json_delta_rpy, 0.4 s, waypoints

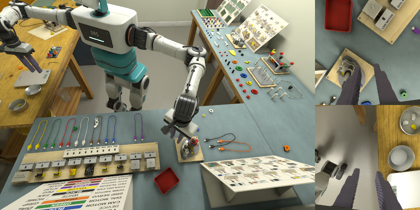R 388 -323 197, 0 0 -100, 32 -95 1, 34. L 406 595 153, 0 1 -100, -26 -97 -1, 27. Base. Camera 691 617 782, -54 -23 -81, -43 90 2

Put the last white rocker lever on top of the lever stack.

{"right": {"position": {"x": 0.2, "y": -0.1, "z": -0.2}}, "left": {"position": {"x": 7.6, "y": -111.2, "z": -20.9}, "rotation": {"roll": -0.5, "pitch": 0.1, "yaw": -27.9}}}
